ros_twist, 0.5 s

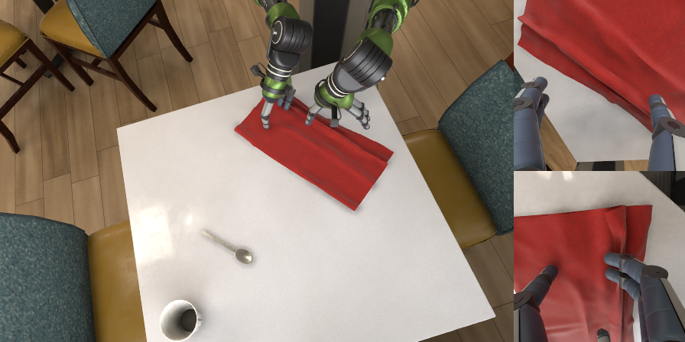R 413 53 19, -5 1 -100, -99 15 5, 62, tips 0 -64 146, 12 15 147, -12 15 147. L 408 219 59, -6 15 -99, 34 -93 -16, 126, tips 0 75 146, 12 -74 147, -12 -74 147. Camera 886 342 879, -29 -27 -92, -48 87 -10

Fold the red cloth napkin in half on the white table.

right_twist: {linear: {x: -0.001, y: 0.001, z: -0.001}, angular: {x: 0.00, y: 0.00, z: 0.00}}
right_gripper: {position: 0.071}
right_thumb: {thumb_x: 0.000, thumb_y: 0.000, thumb_z: 0.000}
right_index: {index_x: 0.000, index_y: 0.029, index_z: 0.000}
right_middle: {middle_x: 0.000, middle_y: 0.029, middle_z: 0.001}
left_twist: {linear: {x: 0.000, y: 0.000, z: 0.000}, angular: {x: 0.00, y: 0.00, z: 0.00}}
left_gripper: {position: 0.126}
left_thumb: {thumb_x: 0.000, thumb_y: 0.000, thumb_z: 0.000}
left_index: {index_x: 0.000, index_y: 0.000, index_z: 0.000}
left_middle: {middle_x: 0.000, middle_y: 0.000, middle_z: 0.000}
